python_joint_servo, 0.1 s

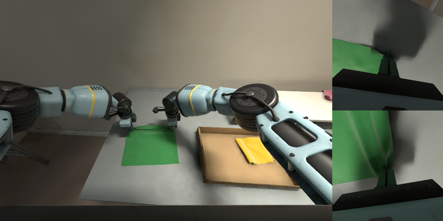R joints 107 -1 -125 55 109 -60 -42, 570 -29 14, 0 0 -100, 100 6 0, 2. L joints 111 24 -126 74 -78 56 -41, 562 202 13, 0 0 -100, 100 6 0, 4. Torso joints 458. Base. Head 0 46. Camera 162 0 576, 70 0 -72, 0 -100 0
right.servo_j([1.876, -0.010, -2.176, 0.960, 1.903, -1.056, -0.732])
right.gripper.move(0.002)
left.servo_j([1.942, 0.428, -2.194, 1.293, -1.361, 0.986, -0.714])
left.gripper.move(0.004)
torso.move(0.458)
base.move(0.000, 0.000, 0.000)
head.move(-0.001, 0.798)

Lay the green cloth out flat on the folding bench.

right.servo_j([1.907, 0.009, -2.171, 1.013, 1.900, -1.063, -0.706])
right.gripper.move(0.000)
left.servo_j([1.966, 0.445, -2.195, 1.332, -1.365, 0.996, -0.697])
left.gripper.move(0.006)
